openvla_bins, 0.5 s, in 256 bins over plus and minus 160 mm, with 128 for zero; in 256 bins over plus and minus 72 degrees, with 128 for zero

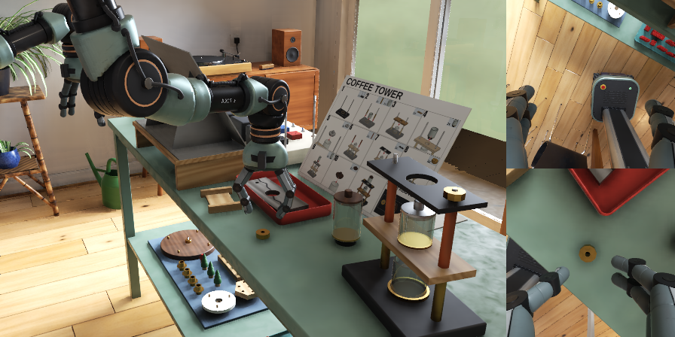R 24 81 1060, 0 94 35, 98 6 -17, 50, tips 0 -34 146, 12 32 147, -12 33 147. L -425 -133 1290, 0 94 35, 77 23 -60, 126, tips 0 75 145, 12 -74 147, -12 -74 147. Base. Camera 525, 0 -93 -36

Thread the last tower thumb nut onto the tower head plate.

126 158 142 128 96 116 100 128 128 128 128 128 128 128 128 128 128 128 128 128 128 128 255 128 128 128 128 128 128 128 128 128 128 128 128
